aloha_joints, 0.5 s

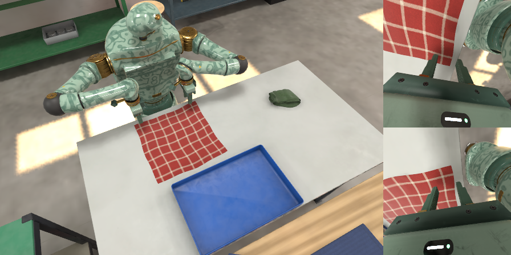R joints 123 45 -97 138 -113 103 -31, 385 -155 69, 1 0 -100, -100 -2 -1, 44. L joints 98 36 -72 138 141 -132 60, 374 121 67, 3 0 -100, -100 -1 -3, 44. Torso joints 162. Base. Camera 1152 -176 992, -53 21 -82, 42 91 -4
[1.710, 0.620, -1.251, 2.410, 2.455, -2.303, 1.050, 0.40, 2.143, 0.786, -1.685, 2.407, -1.967, 1.796, -0.547, 0.40, 0.162, 0.000, 0.000, 0.000]

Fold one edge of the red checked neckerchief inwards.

[1.485, 0.642, -1.278, 2.440, 2.232, -2.332, 1.020, 0.40, 2.008, 0.752, -1.792, 2.426, -2.142, 1.701, -0.447, 0.40, 0.162, 0.000, 0.000, 0.000]
